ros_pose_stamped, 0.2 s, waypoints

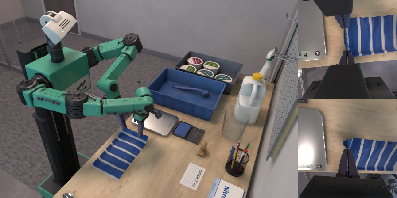R 500 38 945, -4 -6 -100, 0 -100 6, 2. L 405 36 947, 34 -5 -94, 0 -100 5, 3. Camera 936 -700 1807, -38 71 -60, 87 49 3
right_pose: {position: {x: 0.4999, y: 0.0378, z: 0.9448}, orientation: {x: 0.999, y: 0.002, z: -0.019, w: 0.030}}
right_gripper: {position: 0.0023}
left_pose: {position: {x: 0.4049, y: 0.0364, z: 0.9469}, orientation: {x: 0.985, y: 0.004, z: 0.171, w: 0.026}}
left_gripper: {position: 0.0031}

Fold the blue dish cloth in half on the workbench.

right_pose: {position: {x: 0.4999, y: 0.0012, z: 0.9716}, orientation: {x: 0.999, y: 0.002, z: -0.019, w: 0.026}}
right_gripper: {position: 0.0000}
left_pose: {position: {x: 0.4043, y: 0.0008, z: 0.9735}, orientation: {x: 0.985, y: 0.005, z: 0.170, w: 0.026}}
left_gripper: {position: 0.0032}
